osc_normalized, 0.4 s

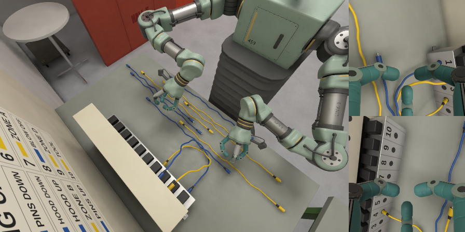R 528 -180 181, 60 -25 -76, -70 30 -65, 25, tips 0 -21 132, 18 10 132, -18 10 133. L 485 198 121, 68 29 -68, 62 27 74, 25, tips 0 21 133, 18 -11 133, -18 -10 133. Base. Camera 760 177 839, -31 -36 -88, -71 70 -3

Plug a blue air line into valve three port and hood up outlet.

[-0.086, -0.361, -0.255, -0.007, -0.021, -0.643, 0.65, 0.000, 0.000, 0.000, 0.000, 0.000, 0.000, 0.000, 0.000, 0.000, -0.046, -0.039, -0.091, -0.057, 0.072, 0.633, 0.64, 0.000, 0.000, 0.000, 0.000, 0.000, 0.000, 0.000, 0.000, 0.000, 0.000, 0.000, 0.000]
